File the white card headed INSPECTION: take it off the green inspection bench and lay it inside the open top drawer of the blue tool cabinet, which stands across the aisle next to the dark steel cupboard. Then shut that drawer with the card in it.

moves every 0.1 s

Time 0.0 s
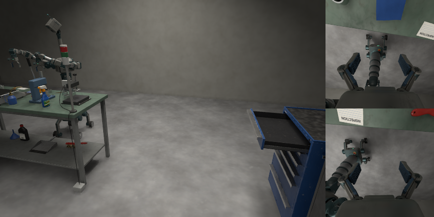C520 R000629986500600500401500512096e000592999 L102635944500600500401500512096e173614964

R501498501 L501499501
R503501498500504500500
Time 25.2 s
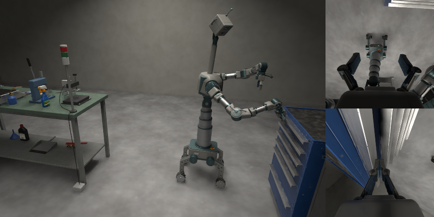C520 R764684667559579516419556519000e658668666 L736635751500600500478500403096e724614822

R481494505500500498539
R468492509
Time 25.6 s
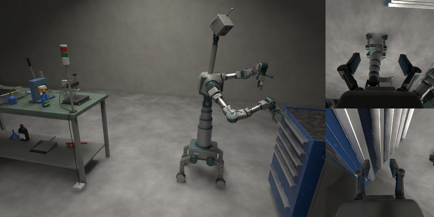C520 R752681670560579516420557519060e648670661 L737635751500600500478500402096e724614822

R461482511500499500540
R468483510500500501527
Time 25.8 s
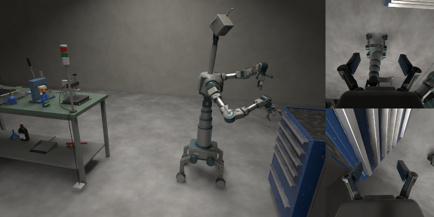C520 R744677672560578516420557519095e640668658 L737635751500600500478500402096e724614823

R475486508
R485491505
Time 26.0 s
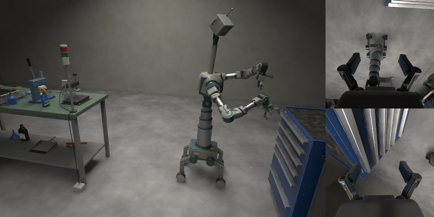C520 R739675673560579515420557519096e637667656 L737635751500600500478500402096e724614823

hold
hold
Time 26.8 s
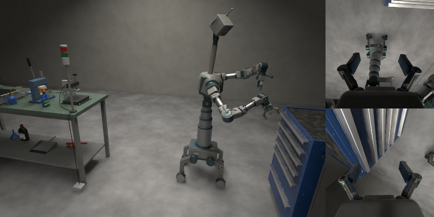C520 R739674673559579516420556519096e636667656 L737635751500600500478500402096e724614823

hold
hold
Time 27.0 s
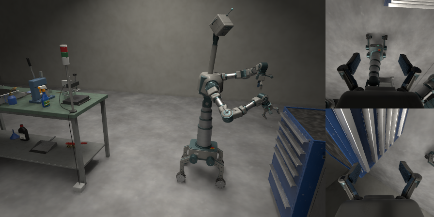C520 R739674673559579516420556519096e636667656 L737635751500600500478500402096e724614823

done
